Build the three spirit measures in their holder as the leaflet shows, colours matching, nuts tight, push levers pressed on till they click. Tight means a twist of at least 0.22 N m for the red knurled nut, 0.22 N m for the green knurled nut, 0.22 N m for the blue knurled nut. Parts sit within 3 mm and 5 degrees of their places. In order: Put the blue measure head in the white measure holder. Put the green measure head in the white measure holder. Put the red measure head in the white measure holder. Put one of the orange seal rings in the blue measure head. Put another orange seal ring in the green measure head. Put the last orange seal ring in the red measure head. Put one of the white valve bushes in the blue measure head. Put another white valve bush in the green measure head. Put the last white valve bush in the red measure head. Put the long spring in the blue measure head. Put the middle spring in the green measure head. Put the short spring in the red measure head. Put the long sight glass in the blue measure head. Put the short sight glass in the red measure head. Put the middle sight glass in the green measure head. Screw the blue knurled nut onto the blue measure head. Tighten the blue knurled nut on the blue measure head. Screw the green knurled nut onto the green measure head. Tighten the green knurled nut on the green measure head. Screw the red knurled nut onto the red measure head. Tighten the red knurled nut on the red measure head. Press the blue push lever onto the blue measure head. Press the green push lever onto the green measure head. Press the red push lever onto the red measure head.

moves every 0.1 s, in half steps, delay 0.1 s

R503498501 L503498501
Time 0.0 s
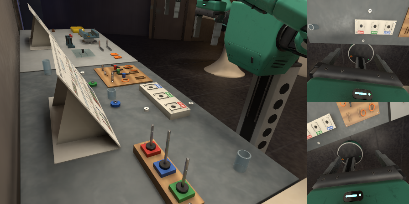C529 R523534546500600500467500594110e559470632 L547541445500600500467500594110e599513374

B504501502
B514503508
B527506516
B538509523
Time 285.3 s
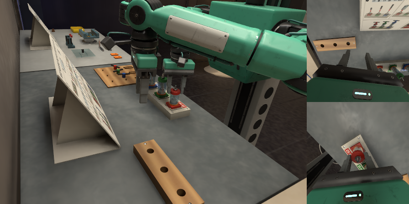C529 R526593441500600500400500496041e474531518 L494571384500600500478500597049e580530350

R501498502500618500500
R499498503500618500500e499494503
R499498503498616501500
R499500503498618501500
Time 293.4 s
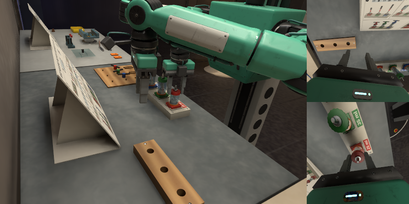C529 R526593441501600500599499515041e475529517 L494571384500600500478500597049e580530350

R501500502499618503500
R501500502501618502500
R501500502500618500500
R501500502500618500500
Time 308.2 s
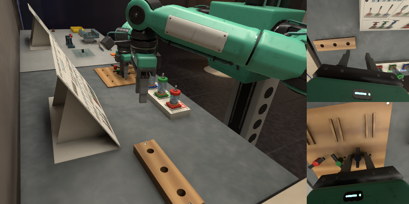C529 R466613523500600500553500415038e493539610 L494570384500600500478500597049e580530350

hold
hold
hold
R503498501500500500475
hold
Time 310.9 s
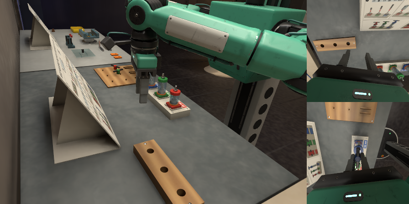C529 R502570485500600500573500568018e475521574 L494571384500600500478500597049e580530350

R503522501
R501506502
hold
hold
hold
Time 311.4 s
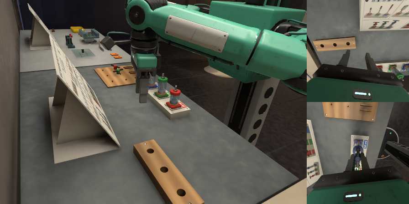C529 R502574485500600500573500569018e475524573 L494571384500600500478500597049e580530350

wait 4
R501500502
hold
hold
hold
R503500501500504500500
R504502502500512500500
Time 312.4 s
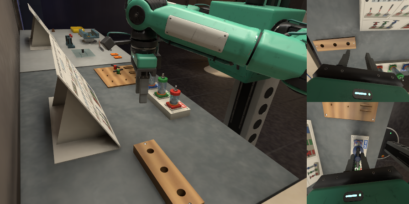C529 R502574485500600500573500568018e475524573 L494571384500600500478500597049e580530350

R504502502500512500500
R504502502
R503502501500502500500
R503502501
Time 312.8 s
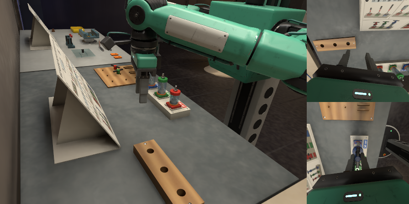C529 R503574485500600500577500564018e475524574 L494571384500600500478500597049e580530350

R503502501
R503502501
R503504501
R503504501
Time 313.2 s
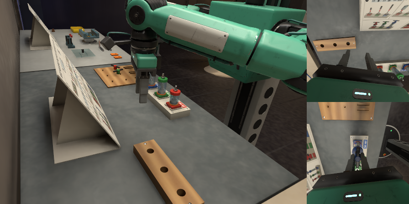C529 R503575485500600500577500563018e475524574 L494571384500600500478500597049e580530350

R503506501
R501506502
R501504502
hold
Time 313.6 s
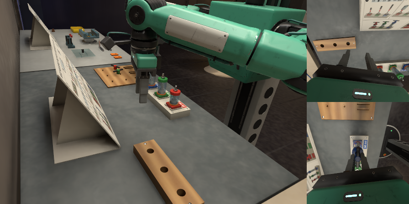C529 R503577485500600500577500563018e474525574 L494571384500600500478500597049e580530350

hold
R503504501
R503508501
R502510503
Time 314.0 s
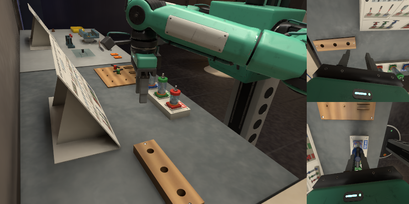C529 R503578485500600500577500563018e474526574 L494571384500600500478500597049e580530350

R502512503
R502514503
R501514502
hold
hold
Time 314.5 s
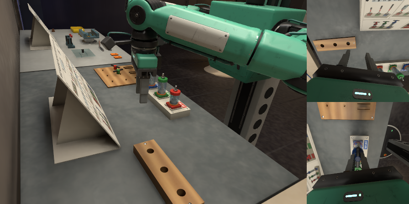C529 R503578485500600499577501563018e474526574 L494571384500600500478500597049e580530350

hold
R500510504502500499515
R500506504502500499513
hold
hold
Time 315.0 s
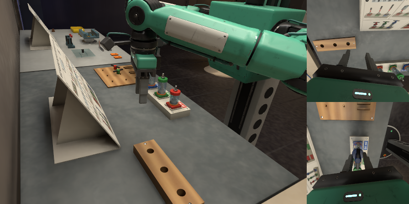C529 R502579485500600500577499563031e474527574 L494571384500600500478500597049e580530350

hold
hold
hold
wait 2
R503478501
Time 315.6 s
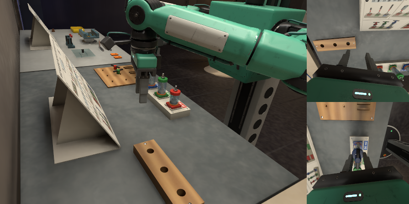C529 R502579485500600500577500563031e474526574 L494571384500600500478500597049e580530350

R503456501
R499430503e505462501
R495416508498502501507
R480440526498508501500
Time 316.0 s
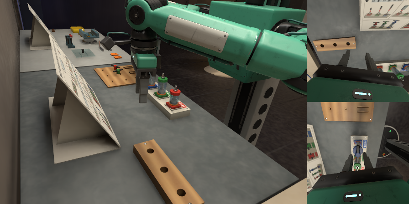C529 R502568486500600500577500563031e475522574 L494571384500600500478500597049e580530350

R465480546500518500500
R444524566502536499500
R431554576500552500500
R425568582500566500500
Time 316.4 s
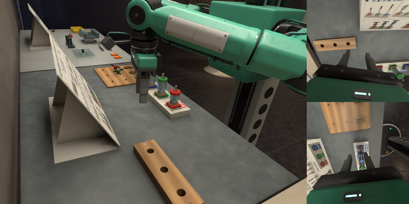C529 R492567496500600500588500547038e479521585 L494571384500600500478500597049e580530350

R428570582500574500500e545536583
R429570584501578502500e547528575
R431568583501574502500
R430568581501570502500
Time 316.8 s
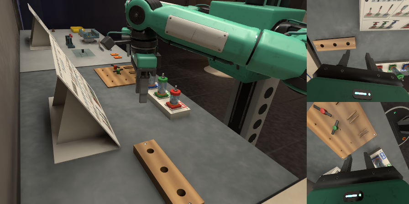C529 R476582514500600500600500495038e488529604 L494571384500600500478500597049e580530350

R432568578501560502500
R436564573501542502500
R443556564500524500500
R459538548
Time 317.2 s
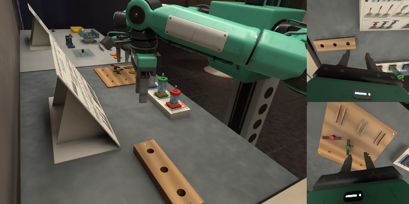C529 R462596530501600500591500458038e497535615 L494570384500600500478500597049e580530350

R474524531501502502500
R489508513
hold
R502498499
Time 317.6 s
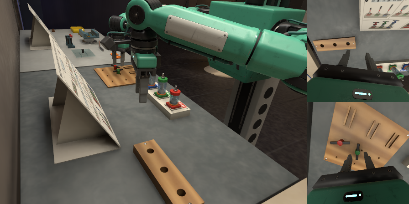C529 R457601536500600500590500456038e500537618 L494570384500600500478500597049e580530350

hold
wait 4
R503496498
hold
hold
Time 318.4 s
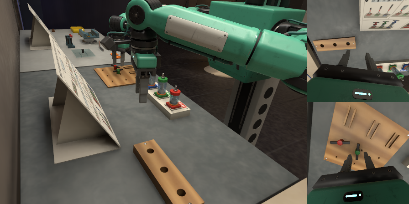C529 R457601535500600500590500456038e500537618 L494571384500600500478500597049e580530350

hold
R502508499498504501500
R499522498498510501500
R500532500500512500500
R500536500500510500500
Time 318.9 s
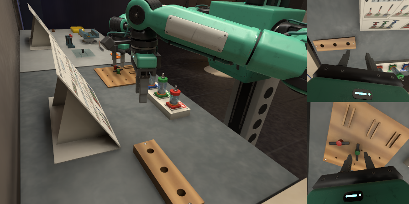C529 R456603535500600500588500453038e500537618 L494570384500600500478500597049e580530350

R500532500e491498493
R500522500e493498492
R502510499
hold
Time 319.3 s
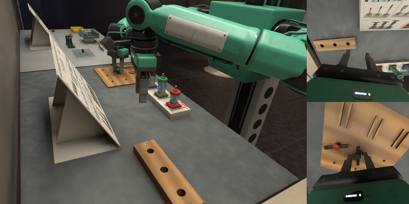C529 R456610535500600500586500449038e499538617 L494570384500600500478500597049e580530350

hold
R503498501500500500487
hold
hold
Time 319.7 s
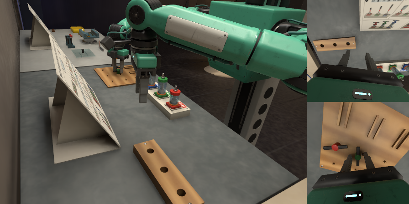C529 R456611535500600500586500449037e499538617 L494571384500600500478500597049e580530350

R502496499
R502496499500500500475
hold
hold
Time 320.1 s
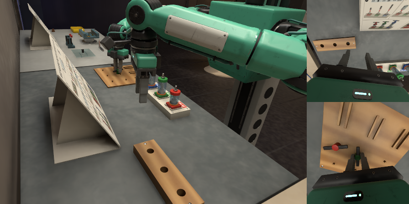C529 R456611535500600499586500449018e499538617 L494571384500600500478500597049e580530350

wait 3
R502480499
R502458496
R508434482500498500500
R517420462500492500500
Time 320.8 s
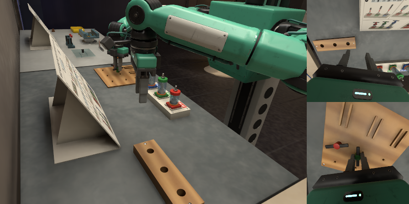C529 R456607535500600499586500449018e499537617 L494571384500600500478500597049e580530350

R525426429501480502500
R532444404500470500500
R537456390502460499500e437480421
R540462388500452500500e438478411
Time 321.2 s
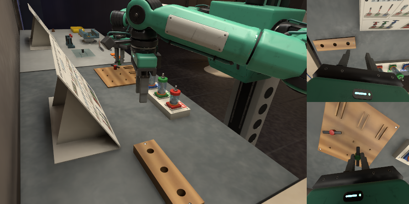C529 R460593522500600499592500461018e492535609 L494570384500600500477500597049e580530350

R549460387500446500500e442480411
R558458394500444500500e448482405
R565460401500442500500e456482405
R570460407500442500500e462482409
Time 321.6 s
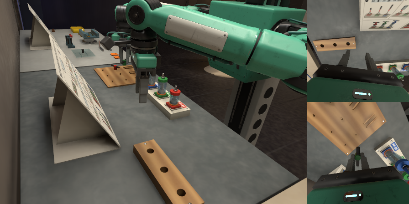C529 R470585498500600500600500498018e481530591 L494571384500600500478500597049e580529350

R579460414498442501500e469478412
R588464420499442498500e474478409
R593462429499448498500e480478407
R598460435500452500500e484474407
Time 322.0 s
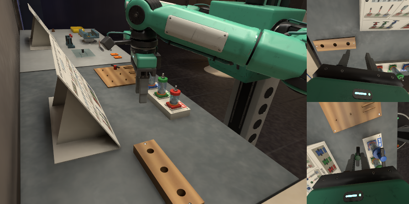C529 R487577480500600500592500540018e474525572 L494571384500600500478500597049e580529350

R601464440500460500500
R596474446499468498500
R577500457499480498500
R549526473
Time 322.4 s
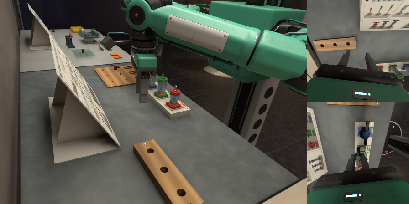C529 R507570466500600500575500566018e472520552 L494571384500600500478500597049e580530350

R526538489
R511532498
R504520502
R502506503
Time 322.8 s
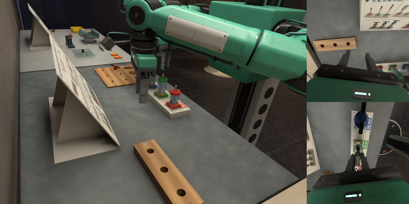C529 R514576463500600500573500568018e471523545 L494571384500600500478500597049e580530350

hold
hold
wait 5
R500500504
hold
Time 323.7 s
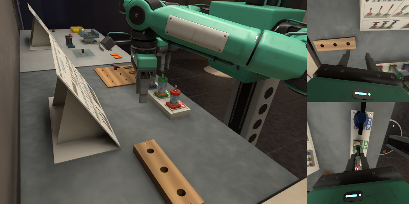C529 R514577463500600500573500568018e471523545 L494571384500600500478500597049e580530350

hold
hold
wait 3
R503500501500504500500
R502502499500512500500
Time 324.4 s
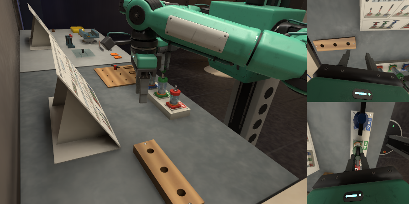C529 R514577463500600500573500568018e471523545 L494571384500600500478500597049e580530350

R502502499500514500500
R500502500
R501502502
R503502501
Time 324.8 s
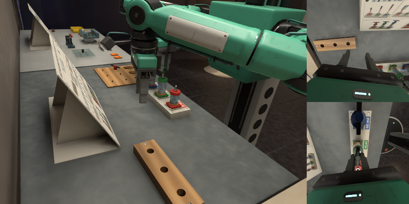C529 R514578463500600500578500563018e471524545 L494571384500600500478500597049e580530350

R503502501
R503502501
R501504502
R501506502
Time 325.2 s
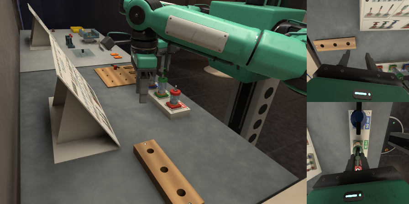C529 R514579463500600500578500563018e471524545 L494571384500600500478500597049e580530350

R501508502
R501506502
R501504502
hold
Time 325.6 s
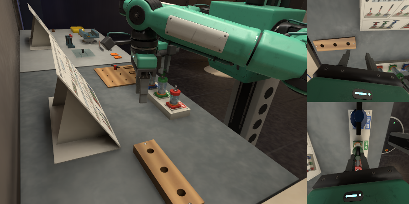C529 R514581463500600500578500563018e471525545 L494571384500600500478500597049e580530350

hold
hold
R503504501
R503508501
R503508501
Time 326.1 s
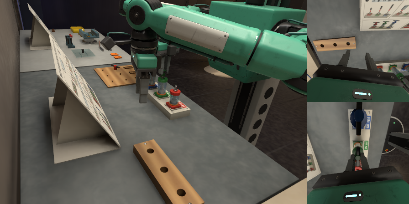C529 R514581463500600500578500563018e471525545 L494571384500600500478500597049e580530350

R503510501
R501514502
R501514502
R500514500
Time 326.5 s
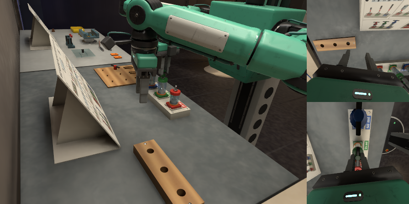C529 R514582463500600500578500563018e471526545 L494570384500600500478500597049e580530350

hold
hold
hold
hold
R503506501500500500514
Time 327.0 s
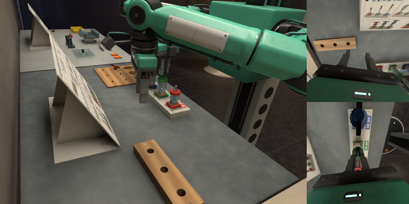C529 R514582463500600500578500563018e471526545 L494571384500600500478500597049e580530350

R503502501500500500513
hold
hold
hold
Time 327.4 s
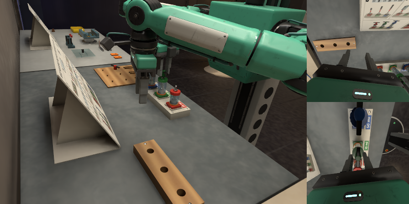C529 R514583462500600500578499563031e471526544 L494571384500600500478500597049e580530350

hold
hold
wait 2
R501480502e500484504
R499460503
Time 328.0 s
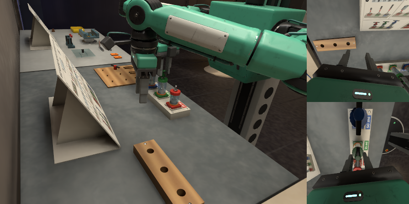C529 R514582463500600500578500563031e471526544 L494571384500600500478500597049e580530350

R498432508
R491416520500500500507
R473428541
R456456563500498500500
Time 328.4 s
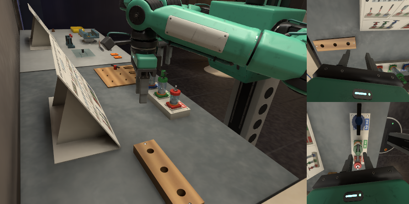C529 R513570464500600500578500563038e472519547 L494571384500600500478500597049e580529350

R441486584500494500500
R432506596500492500500e519522622
R430514602501492502500e527526624
R431516604501490502500e536528623
